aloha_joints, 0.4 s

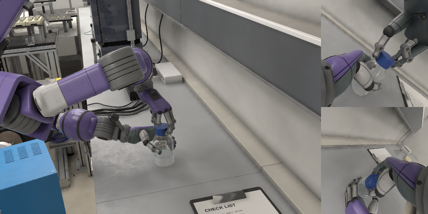R joints -19 122 33 110 87 -101 144, 417 -411 136, 0 0 -100, -27 -96 0, 47, tips 16 16 124, 24 77 125, 6 78 125, -10 43 56. L joints 77 -18 -84 66 4 -25 128, 413 -422 67, -20 -92 -34, -98 21 0, 54, tips 15 -14 124, 21 -82 125, 4 -85 125, -13 -87 121. Torso joints 455. Camera -460 -999 687, 76 51 -41, 53 -84 -6
[1.341, -0.321, -1.471, 1.157, 0.067, -0.439, 2.232, 0.57, 0.015, -0.014, 0.124, 0.021, -0.082, 0.125, 0.004, -0.085, 0.125, -0.013, -0.087, 0.121, -0.325, 2.124, 0.585, 1.923, 1.511, -1.762, 2.515, 0.49, 0.016, 0.016, 0.124, 0.024, 0.077, 0.125, 0.006, 0.078, 0.125, -0.010, 0.043, 0.056, 0.455]

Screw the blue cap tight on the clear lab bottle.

[1.350, -0.320, -1.472, 1.164, 0.076, -0.447, 2.230, 0.40, 0.018, -0.055, 0.111, 0.021, -0.057, 0.120, 0.004, -0.070, 0.122, -0.013, -0.080, 0.121, 0.023, 1.715, 0.434, 2.221, 1.060, -1.588, 1.667, 0.61, 0.015, 0.009, 0.124, 0.024, 0.083, 0.125, 0.006, 0.084, 0.125, -0.010, 0.040, 0.065, 0.453]
